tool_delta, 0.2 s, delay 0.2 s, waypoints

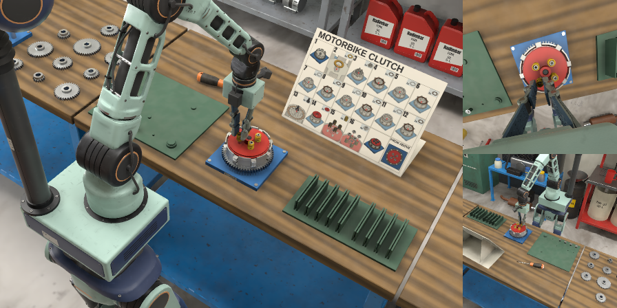R 76 1108 1153, 0 100 0, 83 0 -55, 17. Base. Camera 2113, 3 72 69, 100 -5 0

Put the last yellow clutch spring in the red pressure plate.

R500500508501500501494 B500500500
